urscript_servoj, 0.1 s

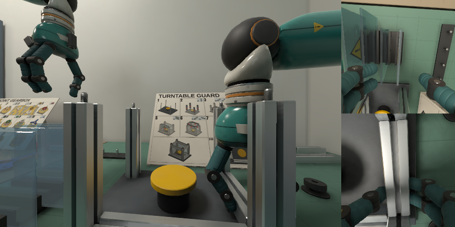R joints 103 56 -74 127 -90 86 3, 375 -88 38, 1 1 -100, 0 -100 -1, 24, tips 0 -21 145, 12 20 147, -12 20 146. L joints 139 90 -95 105 -64 98 43, 448 315 236, 0 0 -100, 100 1 0, 56, tips 0 37 145, 12 -35 146, -12 -36 147. Torso joints 419. Base. Head 6 0. Camera 191 9 174, 100 10 0, 10 -100 0
servoj([1.8053, 0.9814, -1.2948, 2.2101, -1.5660, 1.5026, 0.0564]) # right
rq_move(207) # right
set_thumb([0.000, -0.021, 0.145]) # right
set_index([0.012, 0.020, 0.147]) # right
set_middle([-0.012, 0.020, 0.146]) # right
servoj([2.4180, 1.5773, -1.6639, 1.8269, -1.1209, 1.7035, 0.7465]) # left
rq_move(143) # left
set_thumb([0.000, 0.037, 0.145]) # left
set_index([0.012, -0.035, 0.146]) # left
set_middle([-0.012, -0.036, 0.147]) # left
set_torso([0.419])
set_base([0.000, 0.000, 0.0000])
set_head([0.0974, 0.0018])

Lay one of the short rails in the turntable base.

servoj([1.7945, 0.9761, -1.3033, 2.2087, -1.5829, 1.4974, 0.0592]) # right
rq_move(237) # right
set_thumb([0.000, 0.004, 0.133]) # right
set_index([0.012, -0.001, 0.139]) # right
set_middle([-0.012, 0.000, 0.138]) # right
rq_move(142) # left
set_middle([-0.012, -0.035, 0.147]) # left
set_base([0.000, 0.000, 0.0002])
